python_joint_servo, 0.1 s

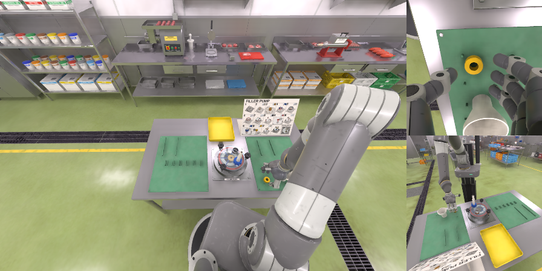R joints 1 40 -10 128 30 16 -67, 466 -72 60, 3 1 -100, 94 35 3, 55, tips 0 -40 176, 30 38 178, 0 38 178, -30 38 178. Torso joints 906. Base. Camera 7 188 911, 55 25 -80, 41 -91 0
arm.servo_j([0.020, 0.695, -0.181, 2.225, 0.526, 0.276, -1.162])
arm.gripper.move(0.055)
arm.move_thumb(0.000, -0.040, 0.176)
arm.move_index(0.030, 0.038, 0.178)
arm.move_middle(0.000, 0.038, 0.178)
arm.move_ring(-0.030, 0.038, 0.178)
torso.move(0.906)
base.move(0.000, 0.000, 0.000)

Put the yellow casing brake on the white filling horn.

arm.servo_j([0.043, 0.723, -0.156, 2.217, 0.541, 0.248, -1.165])
arm.gripper.move(0.047)
arm.move_thumb(0.000, -0.034, 0.175)
arm.move_index(0.030, 0.035, 0.178)
arm.move_middle(0.000, 0.034, 0.178)
arm.move_ring(-0.030, 0.035, 0.178)
